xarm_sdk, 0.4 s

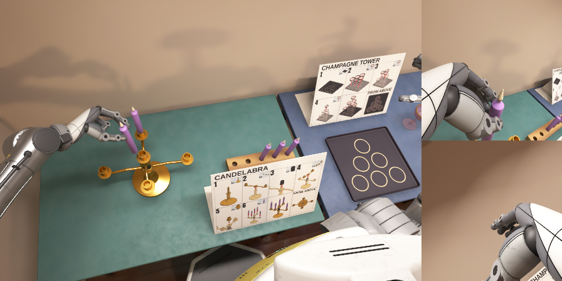R 316 -593 559, 86 51 -11, 51 -80 30, 104, tips 9 -10 133, 25 112 135, 7 113 135, -11 113 131. L 602 157 430, -36 -65 -67, -87 50 -2, 15, tips 16 -35 134, 26 -66 135, 6 -66 136, -11 -46 60. Base. Camera 185 171 1123, 36 -28 -89, -50 -86 7
right.set_servo_cartesian([315.9, -592.8, 558.6, 110.8, -71.2, 100.9])
right.set_gripper_position(850)
right.move_thumb(8.8, -9.9, 133.1)
right.move_index(24.9, 112.2, 134.9)
right.move_middle(6.5, 112.7, 135.3)
right.move_ring(-11.4, 113.1, 131.3)
left.set_servo_cartesian([602.4, 156.8, 430.3, -178.4, -48.2, -121.0])
left.set_gripper_position(119)
left.move_thumb(16.0, -35.1, 134.3)
left.move_index(25.8, -65.9, 135.4)
left.move_middle(6.3, -65.7, 135.7)
left.move_ring(-11.3, -46.5, 60.2)
base.move(0.0, 0.0, 0.0)

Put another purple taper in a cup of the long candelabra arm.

right.set_servo_cartesian([316.4, -592.4, 558.5, 110.7, -71.1, 100.9])
left.set_servo_cartesian([630.1, 238.6, 366.3, -177.9, -47.8, -115.4])
left.set_gripper_position(3)
left.move_thumb(16.0, -48.1, 130.3)
left.move_index(24.4, -59.5, 133.6)
left.move_middle(6.9, -59.3, 132.6)
left.move_ring(-11.2, -45.6, 60.7)
base.move(0.2, 0.1, 0.0)
